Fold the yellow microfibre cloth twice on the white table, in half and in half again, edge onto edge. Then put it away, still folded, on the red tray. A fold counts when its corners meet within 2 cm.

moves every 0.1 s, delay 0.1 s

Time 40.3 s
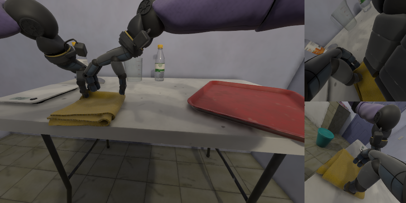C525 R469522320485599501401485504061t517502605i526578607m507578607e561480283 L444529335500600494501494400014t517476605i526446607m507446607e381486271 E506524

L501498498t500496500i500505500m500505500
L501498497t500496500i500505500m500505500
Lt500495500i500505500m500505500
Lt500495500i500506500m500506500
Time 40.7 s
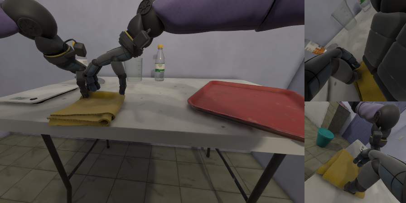C525 R469522320485599501401485504061t517502605i526578607m507578607e561480283 L444529334500600494501494400004t517472606i526452607m507452607e380486271 E506524

L501498498t500494500i500506500m500506500
Lt501492498i500505497m500504498
L501497499t502478492i500514492m500509495
L501495499t504467485i500522487m500514493
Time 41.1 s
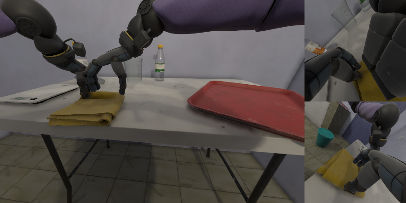C525 R469522320485599501401485504061t517502605i526578607m507578607e561480283 L444529334500600494501494400002t517472607i526455608m507455608e380486271 E506524

L500490499t505465482i500524485m500515492
L499484500t505465482
L497482502
L495484503
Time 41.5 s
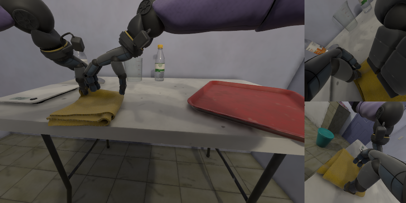C525 R469522320485599501401485504061t517502605i526578607m507578607e561480283 L444525334500600494501494400000t516470606i526456607m507456607e380485271 E506524

L495496503e500496500
L496508503
L498514501
L499514499
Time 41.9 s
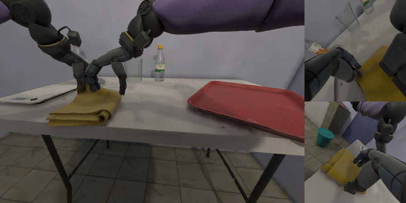C525 R469522320485599501401485504061t517502605i526578607m507578607e561480283 L442524336500600494501494400000t516470606i526456607m507456607e379484271 E506524

L500507499
hold
L501499499
hold
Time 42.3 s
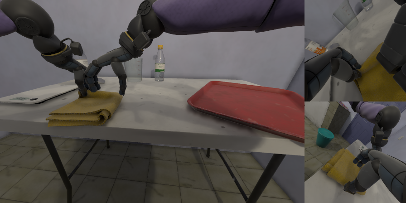C525 R469522320485599501401485504061t517502605i526578607m507578607e561480283 L441529336500600494501494400000t516470606i526456607m507456607e379485270 E506524

hold
L500498498
L500498496
L500499495
L500499496
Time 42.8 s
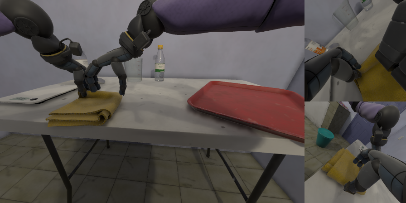C525 R469522320485599501401485504061t517502605i526578607m507578607e561480283 L441529335500600494501494400000t516470606i526456607m507456607e379486270 E506524

L500499497
hold
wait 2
L501498500t504469485i500519487m500511493
Lt502485494i500505495m500500498
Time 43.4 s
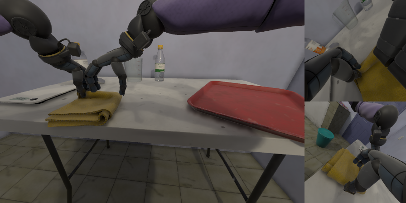C525 R469522320485599501401485504061t517502605i526578607m507578607e561480283 L441529335500600494501494400000t516470606i526456607m507456607e378486269 E506524

L501497501t501505499i500488499m500489499
Lt500513499i500482499m500485499
L501498501t500516500i500482499m500485499
L501498501t500511500i500490500m500490500
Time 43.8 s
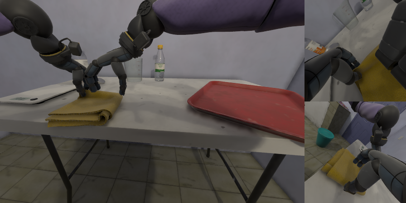C525 R469522320485599501401485504061t517502605i526578607m507578607e561480283 L441529335500600494501494400018t517476605i526443606m507443606e379486270 E506524

L500498501t500504500i500496500m500496500
L500498501
Li500501500m500501500
L501495500
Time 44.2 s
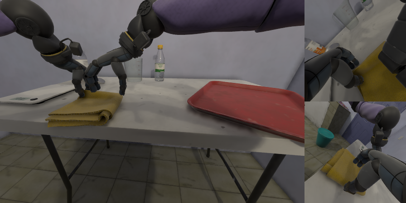C525 R469522320485599501401485504061t517502605i526578607m507578607e561480283 L441528336500600494501494400031t517483605i526436606m507436606e379486270 E506524

L500485500
L497475499
L489471497500502500500
L482472494500505500500
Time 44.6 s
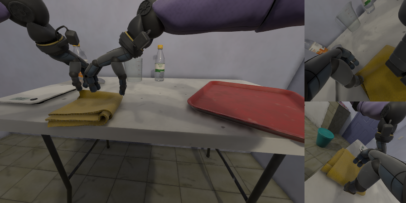C525 R469522320485599501401485504061t517502605i526578607m507578607e561480283 L440521336500600494501494400030t517483605i526437606m507437606e379484270 E506524

L479480493501510500500
L478487493502514500500
L474490492502516499500
L470489491503516499500
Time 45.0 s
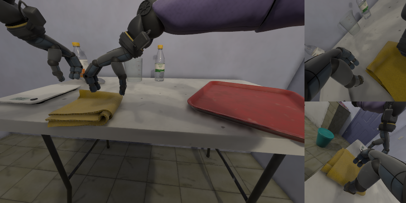C525 R469522320485599501401485504061t517502605i526578607m507578607e561480283 L430514334499600495484495401030t517483605i526437606m507437606e372480262 E506524

L468489490503516499500
L468489490502516500500
L470490491502514500500
L475491492502512500500
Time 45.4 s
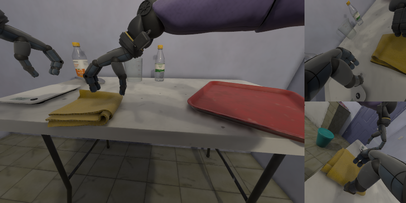C525 R469522320485599501401485504061t517502605i526578607m507578607e561480283 L416510330500600499461499408030t517483605i526437606m507437606e364477249 E506524

L486494495501508500500
L496498498
hold
hold
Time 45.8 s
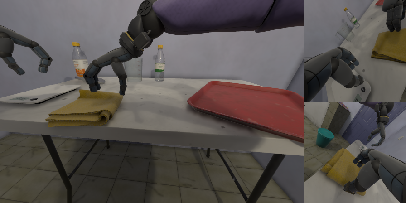C525 R469522320485599501401485504061t517502605i526578607m507578607e561480283 L410509329500600501452501412030t517483605i526437606m507437606e362476244 E506524

R498507502500497500500 L501498498
R495515505500495500500
R495519504501496500500
R498519501501497500500
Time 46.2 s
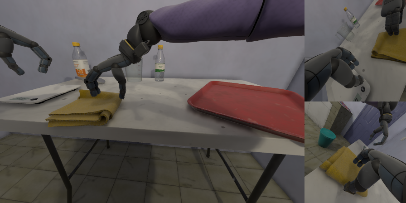C525 R467527322485599500401485500061t517502605i526578607m507578607e558483283 L410509328500600501452501412030t517483605i526437606m507437606e362476244 E506524

R500517500
R500513499 L501498499
R501507499
hold
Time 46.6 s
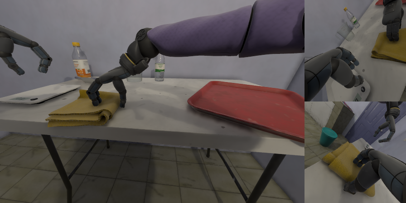C525 R467534322485599500401485498061t517502605i526578607m507578607e555488282 L410509328500600501452501412030t517483605i526437606m507437606e362476244 E506524

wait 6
Rt500507500i500495500m500495500
R499498498
R498498498i500495500m500495500
R498499498t500505500i500495500m500495500
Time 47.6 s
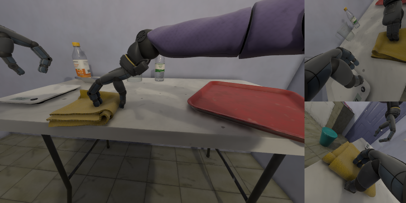C525 R467534322485599500401485498053t517506605i526575607m507575607e554489281 L410509328500600501452501412030t517483605i526437606m507437606e362476244 E506524

R499499499t500505500i500495500m500495500
R499499499i500495500m500495500
R498499498t500504500i500495500m500495500
R498499498t500504500i500495500m500495500
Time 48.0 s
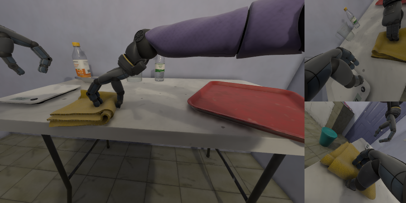C525 R466534322485599500401485498043t517512605i526570607m507570607e553489281 L410509328500600501452501412030t517483605i526437606m507437606e362476244 E506524

R498499498i500495500m500495500
R498499498t500504500i500495500m500495500
R498499499i500495500m500495500
R499499499t500504500i500495500m500495500
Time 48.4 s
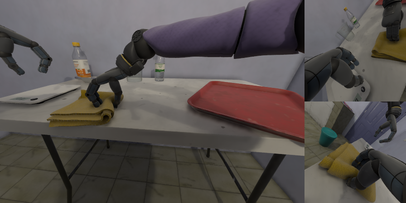C525 R464534322485599500401485498034t517515605i526565607m507565607e552489281 L410509328500600501452501412030t517483605i526437606m507437606e362476244 E506524

R499499498i500494500m500494500
R499499498t500498500i500494500m500494500
R498499499i500494500m500494500
R498499499i500494500m500494500
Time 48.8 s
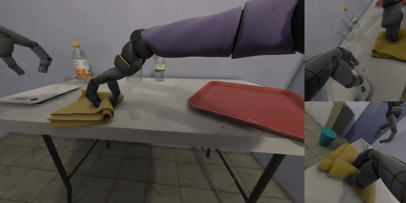C525 R463534322485599500401485498027t517517606i526560607m507560607e551489281 L410509328500600501452501412030t517483605i526437606m507437606e362476244 E506524

R499499499i500494499m500494499
R499499499i500494499m500494499
Ri500494499m500494499
Ri500495500m500495500
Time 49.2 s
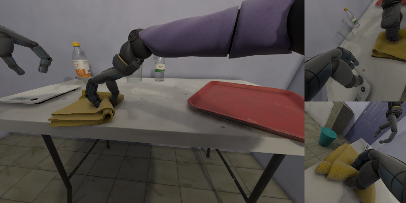C525 R462534322485599500401485498025t517514606i526554607m507554607e549489281 L410509328500600501452501412030t517483605i526437606m507437606e362476244 E506524

R502498499i500495500m500495500
R502496498i500495500m500495500
R507486498500500503500i500494499m500494499
R513476499500500506500i500494499m500494499e520493504
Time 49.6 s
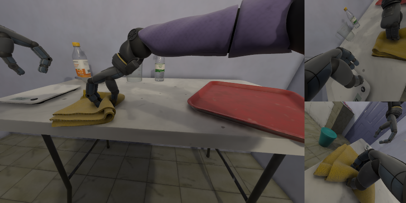C525 R462534322485599500401485498021t517513606i526550607m507550607e549488281 L410509328500600501452501412030t517483605i526437606m507437606e362476244 E506524

R521471499500500508500i500494499m500494499
R525473499500500508500i500494500m500494500
R518484499500500505500t500506500i500499499m500499499
R506494498500500502500t501519497i500491495m500495497
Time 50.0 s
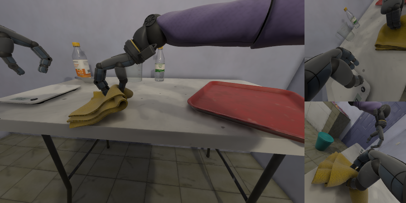C525 R470523322475597500403475498017t516512606i526544607m507544607e562486282 L410509328500600501452501412030t517483605i526437606m507437606e362476244 E506524

R500498498t503531493i500484490m500490495
Rt504536487i500479486m500487493
Rt504535487i500478486m500487493
Rm500487493
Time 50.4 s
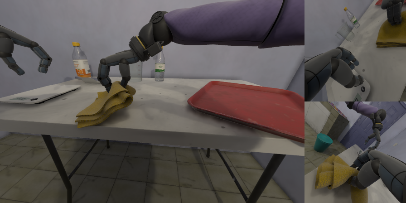C525 R471522322474596500404474498009t516519605i526543606m507543606e564487282 L410509328500600501453501412030t517483605i526437606m507437606e362476244 E506524

Rt504534487i500478486m500486493
R502498499t504535487i500477486
R513497502500498500500m500485493
R526496506500495500500t505536486i500477485
R536497509500493500500
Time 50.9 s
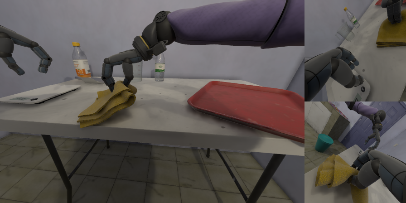C525 R475522323474596499404474496008t516519606i526542607m507542607e565487282 L410509328500600501452501412030t517483605i526437606m507437606e362476244 E506524

R542497511500492500500t504537486
R544497511500493500500
R544498510500494500500e515499499
R544499510500496500500t504537485e515497499
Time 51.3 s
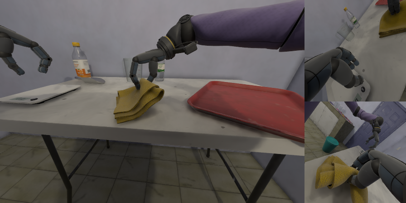C525 R492521328474596496405474486008t517519606i526542608m507542608e572488281 L410509328500600501452501412030t517483605i526437606m507437606e362476244 E506524

R544498510500497500500e514498498
R544498509500497500500e512498497
R544499509
R545499509
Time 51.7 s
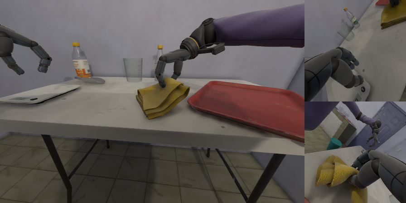C525 R512521333474596495405473481008t517519606i526542608m507542608e580487280 L410508328500600501452501412030t517483605i526437606m507437606e362476244 E506524

R545499507
R544499506500501500500
R545499506501504500500
R545499505500507500500e520496493
